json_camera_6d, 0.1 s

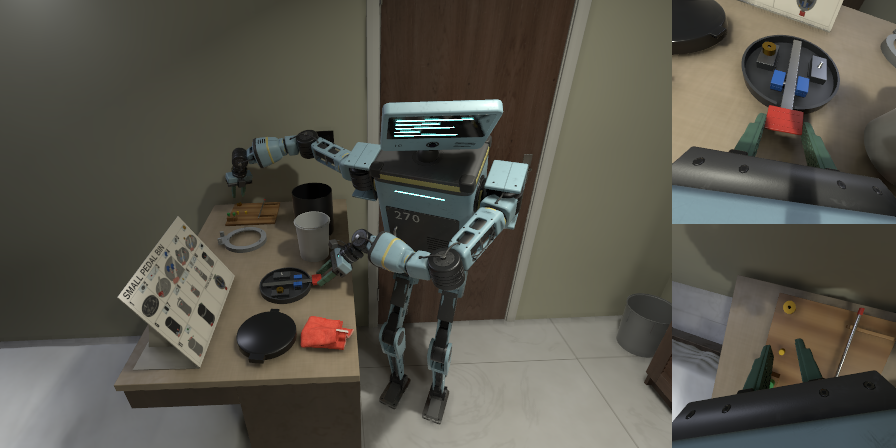R -461 -141 1860, -20 70 68, 87 -19 45, 31. L -54 190 1399, -73 63 27, -10 -49 87, 49. Base. Camera 1773, -5 -87 -50
{"right": {"position": [-0.461, -0.141, 1.860], "rotation": [-0.449, -0.686, 0.573, 0.871, -0.190, 0.453], "gripper": 0.031}, "left": {"position": [-0.054, 0.190, 1.399], "rotation": [-0.672, -0.608, -0.422, -0.103, -0.488, 0.867], "gripper": 0.049}, "base": [0.000, 0.000, 0.000]}

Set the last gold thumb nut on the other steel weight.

{"right": {"position": [-0.473, -0.148, 1.912], "rotation": [-0.623, -0.646, 0.440, 0.750, -0.335, 0.570], "gripper": 0.031}, "left": {"position": [-0.055, 0.190, 1.399], "rotation": [-0.671, -0.607, -0.425, -0.108, -0.488, 0.866], "gripper": 0.039}, "base": [0.000, 0.000, 0.000]}
